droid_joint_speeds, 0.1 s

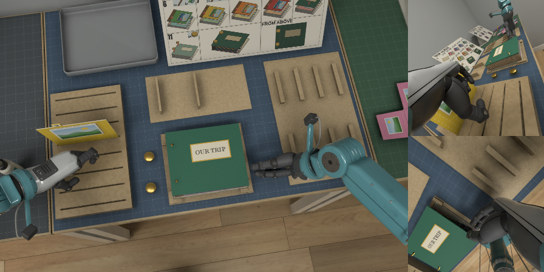R joints 115 79 -120 107 115 -57 112, 465 -300 50, 13 91 -40, -2 -40 -92, 14, tips 15 32 125, 21 61 125, 4 61 126. L joints 104 55 -107 119 69 -20 23, 506 93 82, 12 -32 -94, -57 75 -33, 27, tips 16 -18 107, 16 -77 107, 6 -43 74. Torso joints 208. Base. Camera 275 -143 979, 29 -4 -95, -14 -99 0

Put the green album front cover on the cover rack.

[-0.05, 0.00, -0.01, 0.01, 0.05, 0.08, 0.05, 0.85, 0.000, 0.000, 0.000, 0.000, 0.000, 0.000, 0.000, 0.000, 0.000, 0.00, 0.00, 0.00, 0.00, 0.00, 0.00, 0.00, 0.72, 0.000, 0.000, 0.000, 0.000, 0.000, 0.000, 0.000, 0.000, 0.000, 0.000, 0.000, 0.000, 0.00]
